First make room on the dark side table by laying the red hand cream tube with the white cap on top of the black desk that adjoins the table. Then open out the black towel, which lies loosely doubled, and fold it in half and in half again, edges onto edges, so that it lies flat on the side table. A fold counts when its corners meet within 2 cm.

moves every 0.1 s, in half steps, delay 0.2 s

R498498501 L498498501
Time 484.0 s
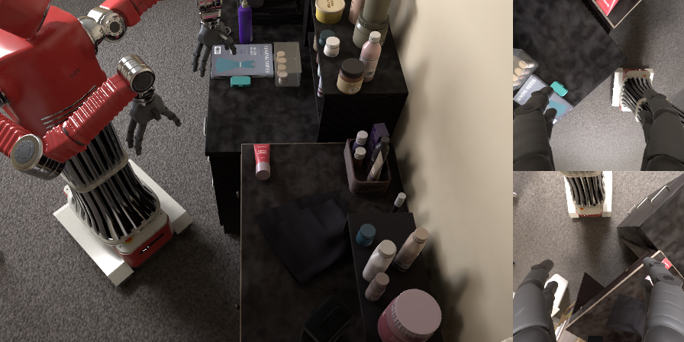C556 R422750452500600500570500571126t518426647i518574647m482574647r482426647e358724412 L461757538500600500431500428126t518574647i518426647m482426647r482574647e435715614

hold
L503498501498500501500
L509502500496500502500
L515506499495500503500
L521512497491502504500
L526516494489502505500
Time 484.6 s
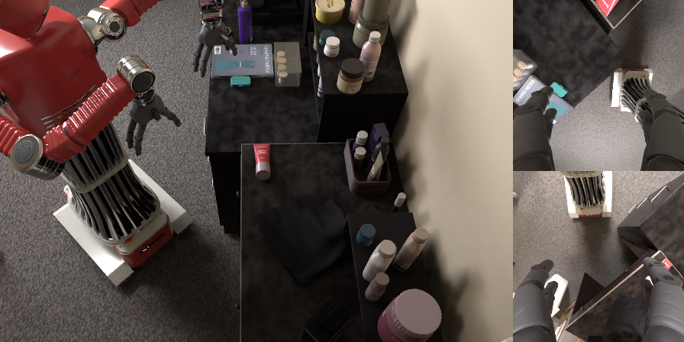C556 R422750452500600500570500571126t518426647i518574647m482574647r482426647e358724412 L462757538499600499431498428126t518574647i518426647m482426647r482574647e436716614

L531522490488502508500e513542494
L533528486488504508500
L538534482486506509500
L542540476486508507500e523558478
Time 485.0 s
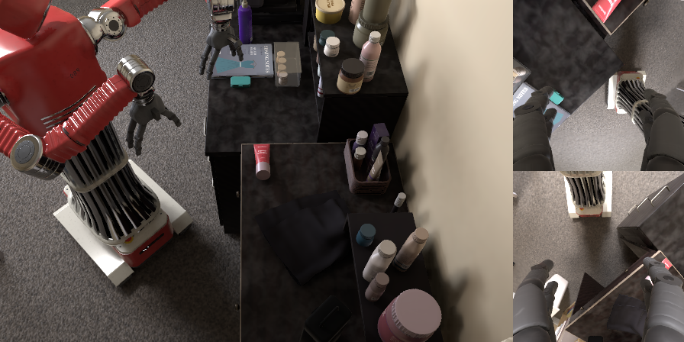C556 R422750452500600500570500571126t518426647i518574647m482574647r482426647e358724412 L467762536494599491430490429126t518574647i518426647m482426647r482574647e437723613

L540544468487510506500e524552471
L539546457487512506500e528550460
L537548452489514505500e528548456
L535552443491516504500e530544446
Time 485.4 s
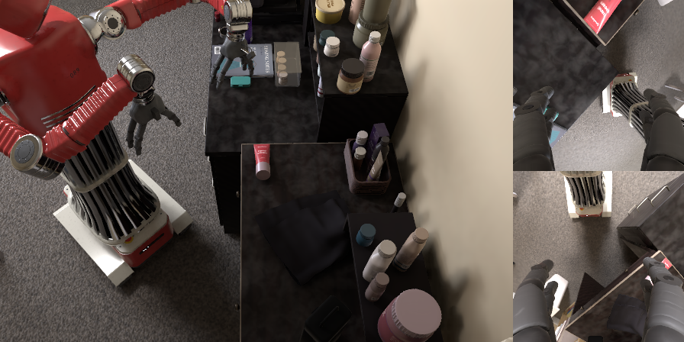C556 R422750452500600500570500571126t518426647i518574647m482574647r482426647e358724412 L476771530487597482427478435126t518574647i518426647m482426647r482574647e442735608

L533550434492520502500e533540438
L528544429494522501500e532530432
L526542424496524497500e531522426
L522536421497524495500e529512422
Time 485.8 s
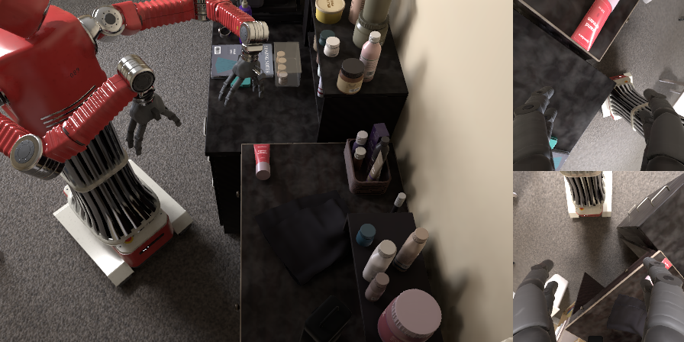C556 R422750452500600500570500571126t518426647i518574647m482574647r482426647e358724412 L484783517480595477420470447126t518574647i518426647m482426647r482574647e449746596

L520530420501526493500e528506418
L521522424504526489500e526496419
L520514426505526487500e522488421
L518504432505524487500e517480423
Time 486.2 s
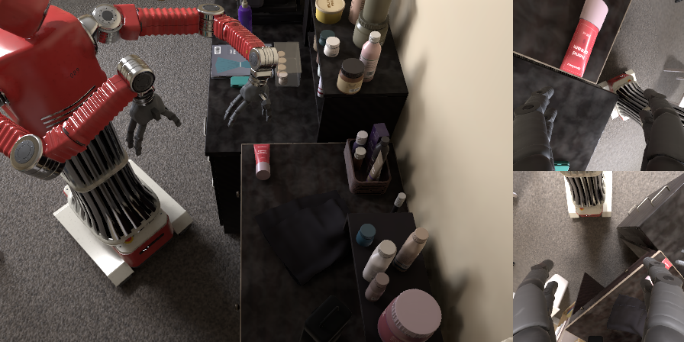C556 R422750452500600500570500571126t518426647i518574647m482574647r482426647e358724412 L489792500478595480411472464126t518574647i518426647m482426647r482574647e456749578

L519498438507524486500e512474428
L519492447508522483500
L520488453509520482500e507472439
L518484458508518485500
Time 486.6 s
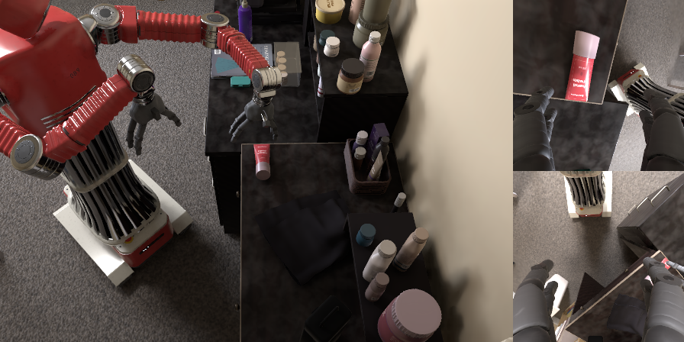C556 R422750452500600500570500571126t518426647i518574647m482574647r482426647e358724412 L494794485483598488404481481126t518574647i518426647m482426647r482574647e460745560

L516480468507514486500e501472455
L515482475507512486500
L513482481506510488500e500478471
L508488485506506493500
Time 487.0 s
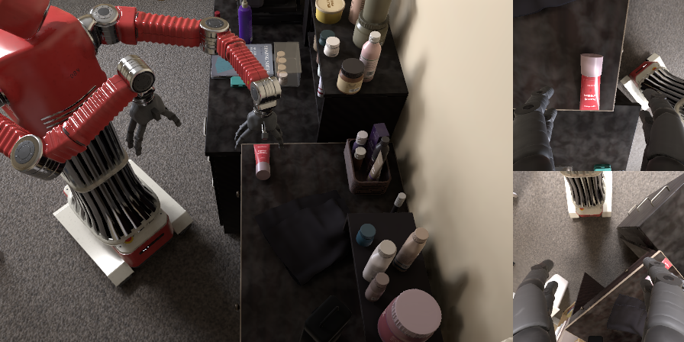C556 R422750452500600500570500571126t518426647i518574647m482574647r482426647e358724412 L499792476493600496400493494126t518574647i518426647m482426647r482574647e461739548

L506488493502504495500
L502494499
hold
hold
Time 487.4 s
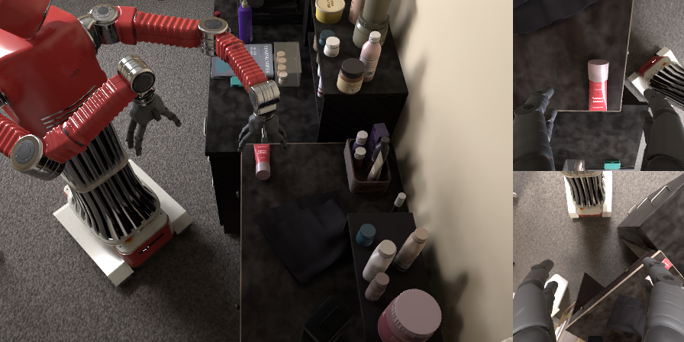C556 R422750452500600500570500571126t518426647i518574647m482574647r482426647e358724412 L502789472499600500400499499126t518574647i518426647m482426647r482574647e461736543

L498496501
hold
hold
L497494504
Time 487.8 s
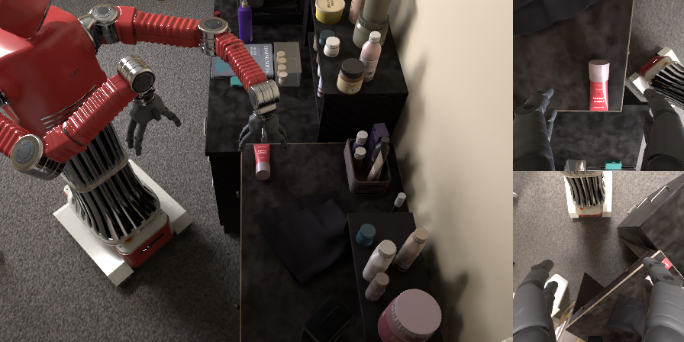C556 R422750452500600500570500571126t518426647i518574647m482574647r482426647e358724412 L502789472500600500400500500126t518574647i518426647m482426647r482574647e461736543

L496492502
hold
L498496501
hold
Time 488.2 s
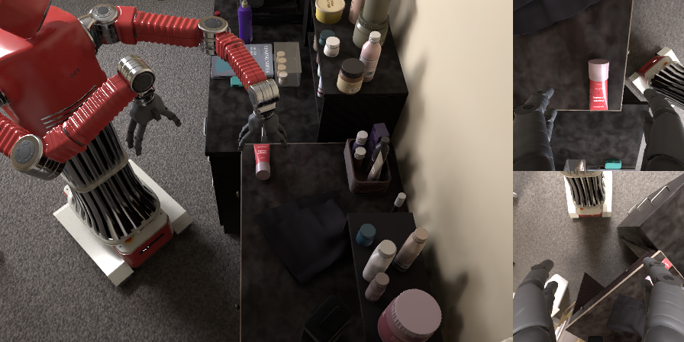C556 R422750452500600500570500571126t518426647i518574647m482574647r482426647e358724412 L502789473500600500400500500126t518574647i518426647m482426647r482574647e461736543

L499500503t500499500i500501500m500501500r500499500
L499520503t500495500i500505500m500505500r500495500
L497546504t500494500i500506500m500506500r500494500
L498558501t500492500i500508500m500508500r500492500
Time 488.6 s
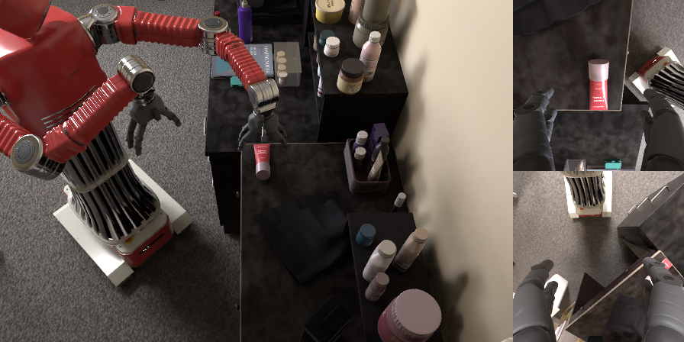C556 R422750452500600500570500571126t518426647i518574647m482574647r482426647e358724412 L502789473500600500400500500126t518574647i518426647m482426647r482574647e461736543

L498560501t500491500i500509500m500509500r500491500
L497560499t500491500i500510500m500510500r500490500
L498560501t500492500i500511500m500511500r500489500
L499546503t500494500i500511500m500511500r500489500
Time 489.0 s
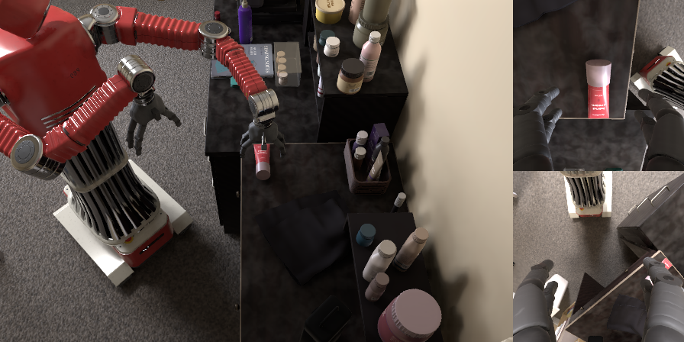C556 R422750452500600500570500571126t518426647i518574647m482574647r482426647e358724412 L502801473500600500400500500113t518565647i518435647m482435647r482565647e460741543

L499528503t500495500i500510500m500510500r500490500
L500518500t500494500i500504500m500504500r500496500
L499516498t500493500i500504500m500504500r500496500
L499510498t500502500i500503500m500503500r500497500
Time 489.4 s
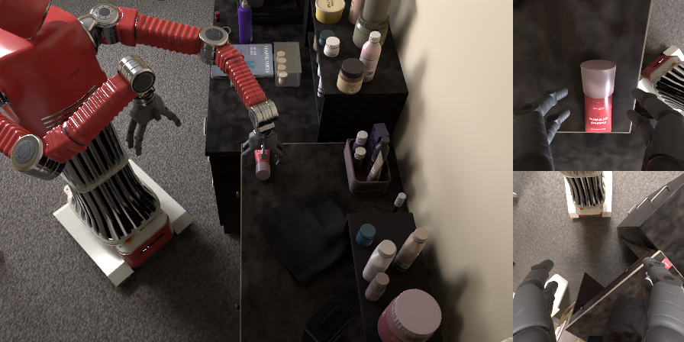C556 R422750452500600500570500571126t518426647i518574647m482574647r482426647e358724412 L502812473500600500400500500091t518555647i518448647m482448647r482552647e460746543

L498502501t500495500i500516499m500516499r500484499
Lt500501500i500501500m500501500r500499500
Lt500496500
Lt500498500
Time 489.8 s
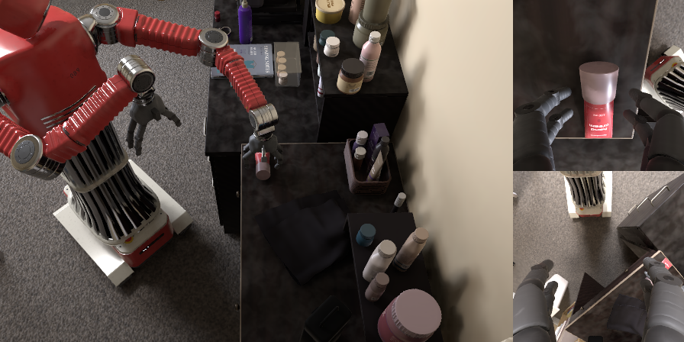C556 R422750452500600500570500571126t518426647i518574647m482574647r482426647e358724412 L502814472500600500400500500082t518552647i518454647m482454647r482546647e459747542

hold
L500498500
hold
hold
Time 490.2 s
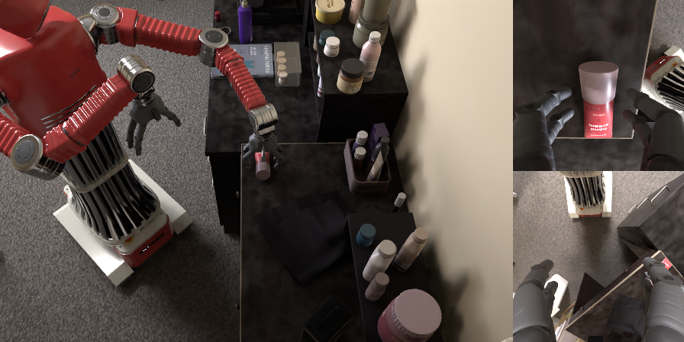C556 R422750452500600500570500571126t518426647i518574647m482574647r482426647e358724412 L502814473500600500400500500079t518548647i518453647m482453647r482547647e459747542

hold
Lt500497500i500502500m500502500r500498500
Lt500494500i500506500m500506500r500494500
Lt500491500i500509500m500509500r500491500
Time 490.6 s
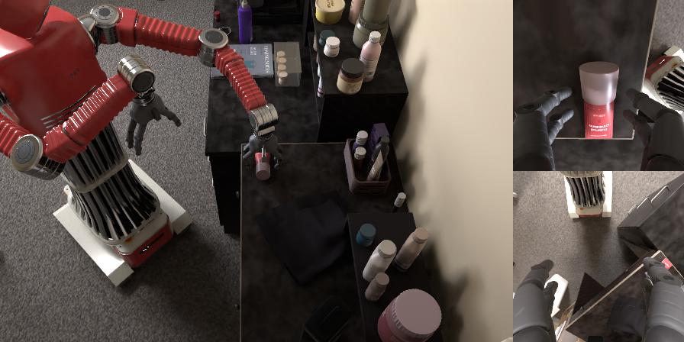C556 R422750452500600500570500571126t518426647i518574647m482574647r482426647e358724412 L502815472500600500400500500079t518548647i518453647m482453647r482547647e459747542

Lt500490500i500511500m500511500r500489500
Lt500489500i500512500m500512500r500488500
Lt500489500i500512500m500512500r500488500
Lt500489500i500512500m500512500r500488500
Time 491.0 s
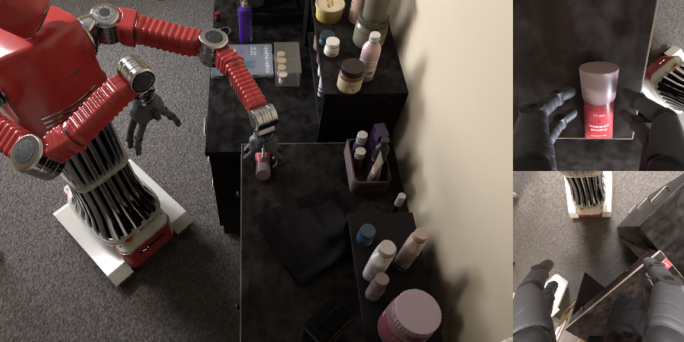C556 R422750452500600500570500571126t518426647i518574647m482574647r482426647e358724412 L502815472500600500400500500063t518539647i518460647m482460647r482540647e459747542

Lt500496499i500505499m500505499r500495499
Lt500492497i500512497m500510497r500490497
Lt500487496i500520494m500517495r500483495
Lt500485495i500522493m500518494r500481494
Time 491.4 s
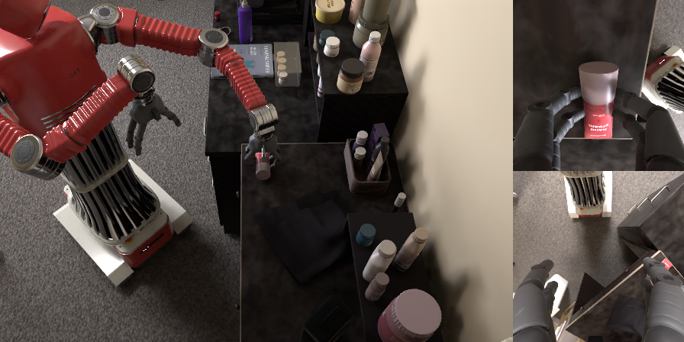C556 R422750452500600500570500571126t518426647i518574647m482574647r482426647e358724412 L502814472500600500400500500045t518530647i518469647m482471647r482529647e459747542

Lt500486496i500521494m500517495
hold
Lr500483495
hold
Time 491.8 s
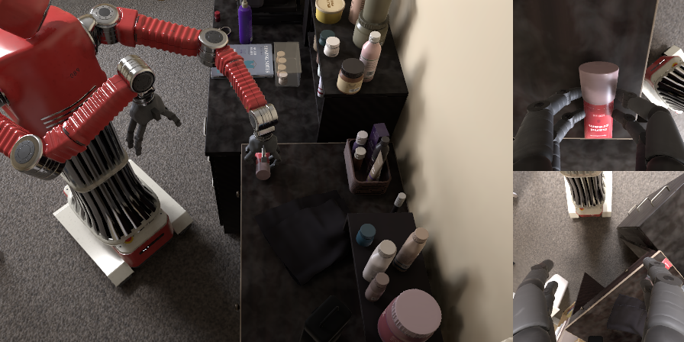C556 R422750452500600500570500571126t518426647i518574647m482574647r482426647e358724412 L502815472500600500400500500043t518529646i518470646m482473646r482528646e459747542

L498492501
L498480501
L500466504
L500452513
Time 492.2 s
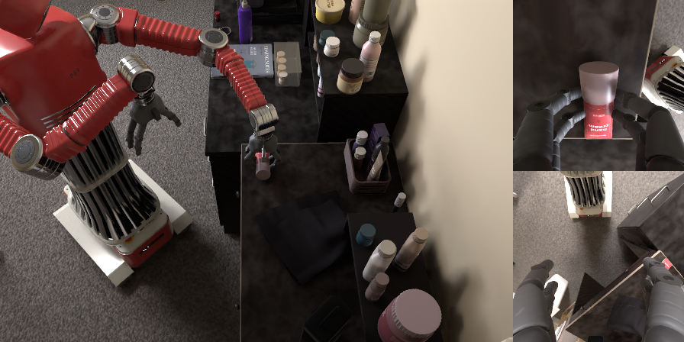C556 R422750452500600500570500571126t518426647i518574647m482574647r482426647e358724412 L502814472500600500400500500043t518529646i518470646m482473646r482528646e459747542

L498450532
L495458555
L495474578
L496486595
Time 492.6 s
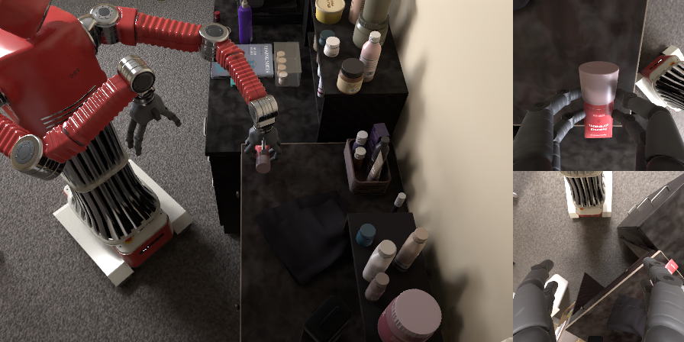C556 R422750452500600500570500571126t518426647i518574647m482574647r482426647e358724412 L502806476500600500400500500043t518529646i518470646m482473646r482528646e460743547

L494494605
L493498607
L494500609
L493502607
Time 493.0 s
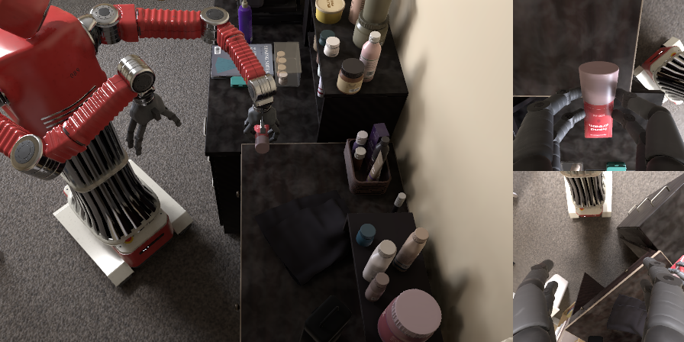C556 R422750452500600500570500571126t518426647i518574647m482574647r482426647e358724412 L501803495500600500400500500043t518529646i518470646m482473646r482528646e460741566

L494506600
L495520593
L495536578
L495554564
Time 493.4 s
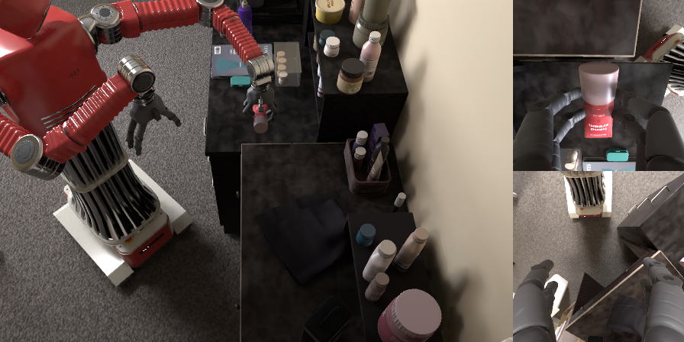C556 R422750452500600500570500571126t518426647i518574647m482574647r482426647e358724412 L500805519500600500400500500043t518529646i518470646m482473646r482527646e454740587

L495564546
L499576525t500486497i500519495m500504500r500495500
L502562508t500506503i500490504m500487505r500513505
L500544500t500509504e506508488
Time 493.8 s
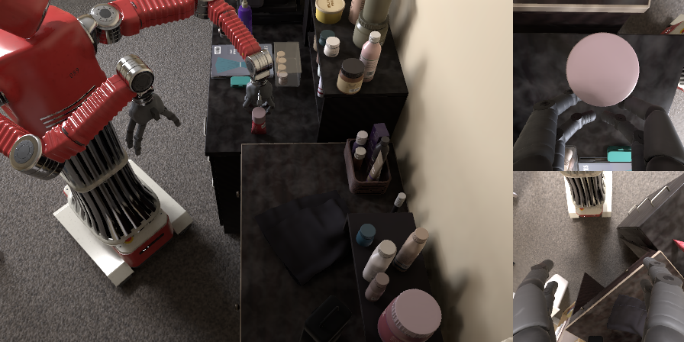C556 R422750452500600500570500571126t518426647i518574647m482574647r482426647e358724412 L499816533500600500400500500016t518518643i518486642m482489641r482512641e450740596

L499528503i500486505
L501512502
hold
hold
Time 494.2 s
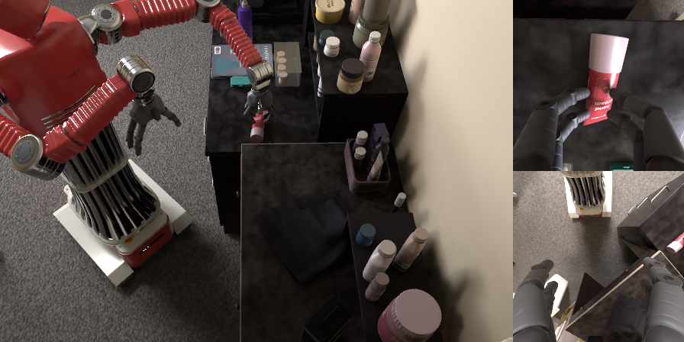C556 R422750452500600500570500571126t518426647i518574647m482574647r482426647e358724412 L499827534500600500400500500030t518524646i518478646m482478646r482522646e451742594

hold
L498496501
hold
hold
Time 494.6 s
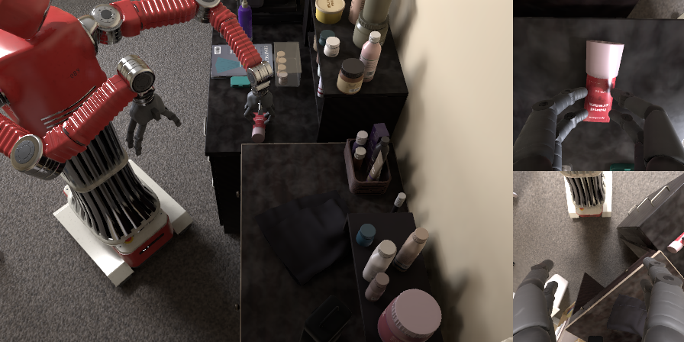C556 R422750452500600500570500571126t518426647i518574647m482574647r482426647e358724412 L499828534500600500400500500033t518525647i518476647m482476646r482524646e451742594

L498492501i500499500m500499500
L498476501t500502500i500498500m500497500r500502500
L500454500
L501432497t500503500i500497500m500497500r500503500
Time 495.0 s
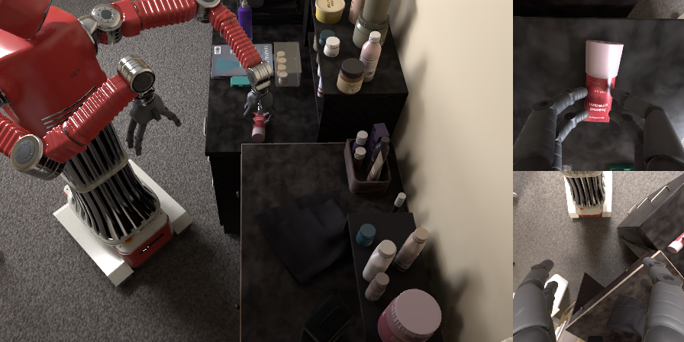C556 R422750452500600500570500571126t518426647i518574647m482574647r482426647e358724412 L499828534500600500400500500033t518525647i518476647m482476646r482524646e450742594

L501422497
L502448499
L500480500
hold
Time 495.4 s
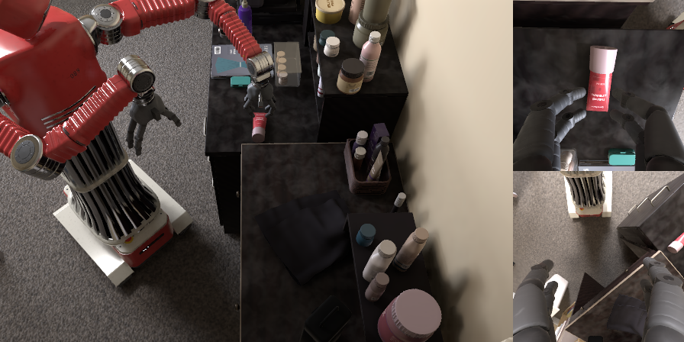C556 R422750452500600500570500571126t518426647i518574647m482574647r482426647e358724412 L499815533500600500400500500038t518527647i518473647m482473646r482527646e450739596

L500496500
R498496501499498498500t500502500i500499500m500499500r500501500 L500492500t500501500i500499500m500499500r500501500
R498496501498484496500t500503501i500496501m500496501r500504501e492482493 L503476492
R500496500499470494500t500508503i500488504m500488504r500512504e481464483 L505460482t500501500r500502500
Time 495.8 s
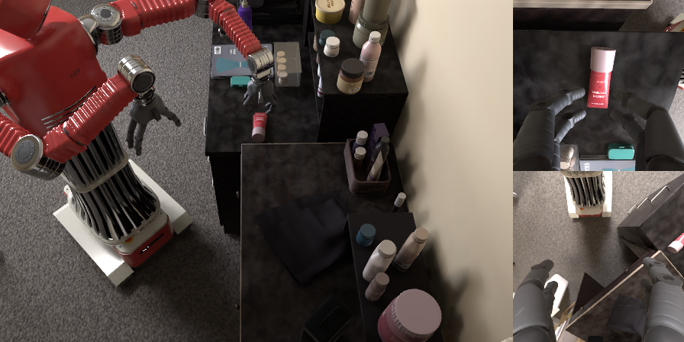C556 R422750452500600500570500571126t518426647i518574647m482574647r482426647e358724412 L500813533500600500400500500039t518528647i518472647m482472646r482527646e450739597

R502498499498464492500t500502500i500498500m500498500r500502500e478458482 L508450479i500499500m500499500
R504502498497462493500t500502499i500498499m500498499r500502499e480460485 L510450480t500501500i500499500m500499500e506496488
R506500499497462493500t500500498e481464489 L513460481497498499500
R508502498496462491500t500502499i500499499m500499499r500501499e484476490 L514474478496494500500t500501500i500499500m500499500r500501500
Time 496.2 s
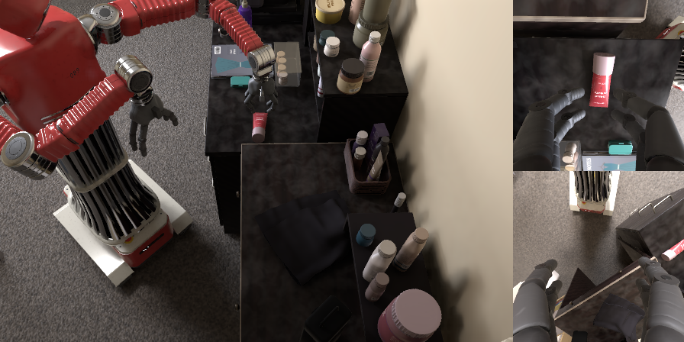C556 R422751452504600499555498584118t518432649i518566649m482566649r482434649e355718410 L501806530500600500400500500041t518529647i518471647m482472646r482529646e451738594

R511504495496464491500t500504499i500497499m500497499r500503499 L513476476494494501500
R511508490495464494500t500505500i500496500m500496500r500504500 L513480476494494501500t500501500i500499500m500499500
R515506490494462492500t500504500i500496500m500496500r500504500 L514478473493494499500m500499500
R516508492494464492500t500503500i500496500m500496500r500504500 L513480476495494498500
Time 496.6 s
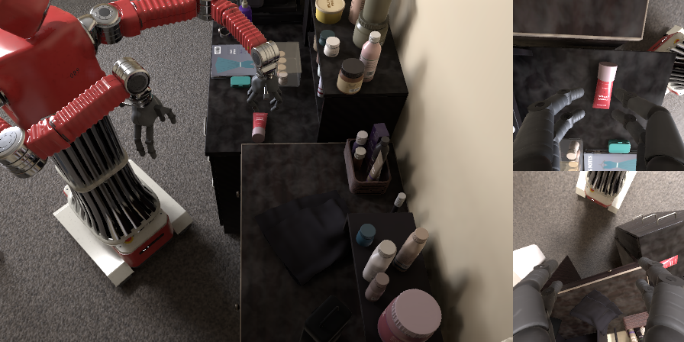C556 R424752451511599498529499596116t518434647i518566647m482566647r482434647e352713408 L504800525500600497400499496043t518530647i518471647m482471646r482530646e453737591

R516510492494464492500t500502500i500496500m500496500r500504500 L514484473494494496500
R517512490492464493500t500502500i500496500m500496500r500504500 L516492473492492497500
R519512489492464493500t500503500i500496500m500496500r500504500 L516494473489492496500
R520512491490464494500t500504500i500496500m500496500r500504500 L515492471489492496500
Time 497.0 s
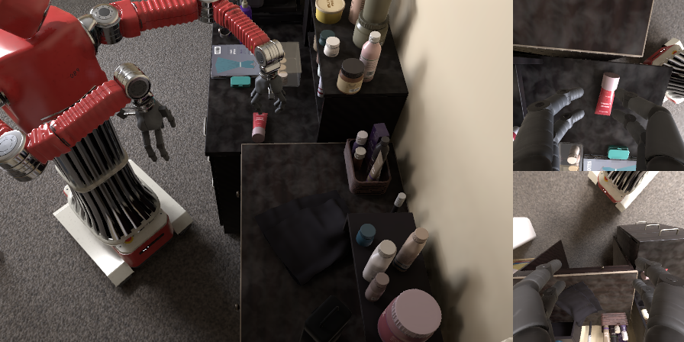C556 R428755449517599498501502600106t518438647i518561647m482561647r482439647e352715407 L507796519501600492400500492044t518530647i518470647m482470646r482530646e455737587

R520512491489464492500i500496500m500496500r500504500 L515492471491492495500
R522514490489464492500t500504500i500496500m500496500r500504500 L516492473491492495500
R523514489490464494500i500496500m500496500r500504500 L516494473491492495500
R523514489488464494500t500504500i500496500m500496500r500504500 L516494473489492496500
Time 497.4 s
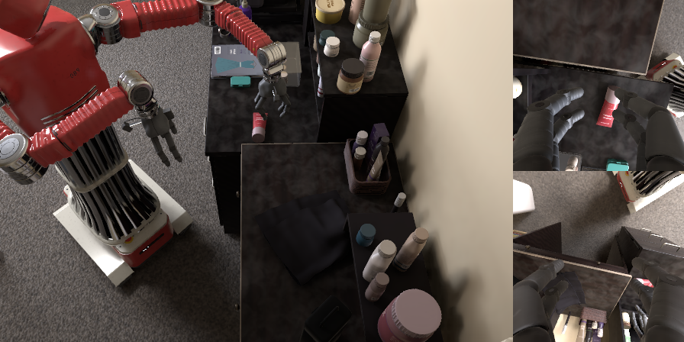C556 R433758446523597496473510596098t518442647i518557647m482557647r482443647e352718406 L511796512504599485401502485044t518530647i518470647m482470646r482530646e456738583

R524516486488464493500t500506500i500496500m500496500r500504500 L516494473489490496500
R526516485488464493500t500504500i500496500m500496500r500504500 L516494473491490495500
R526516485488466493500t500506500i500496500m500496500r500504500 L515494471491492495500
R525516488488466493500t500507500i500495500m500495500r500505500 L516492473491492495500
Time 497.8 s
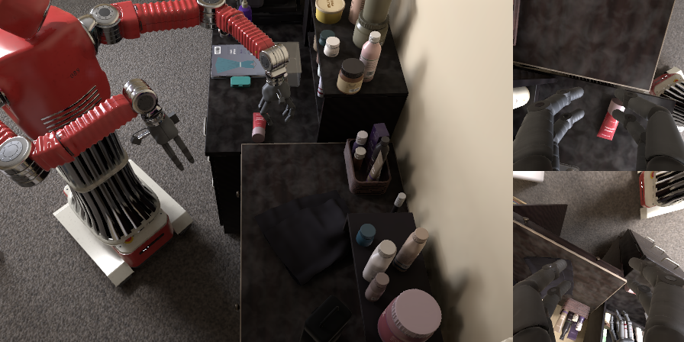C556 R439762444529596496448519583089t518447647i518552647m482552647r482448647e352720406 L515795505508597479402503478044t518530647i518470647m482470646r482530646e457739580

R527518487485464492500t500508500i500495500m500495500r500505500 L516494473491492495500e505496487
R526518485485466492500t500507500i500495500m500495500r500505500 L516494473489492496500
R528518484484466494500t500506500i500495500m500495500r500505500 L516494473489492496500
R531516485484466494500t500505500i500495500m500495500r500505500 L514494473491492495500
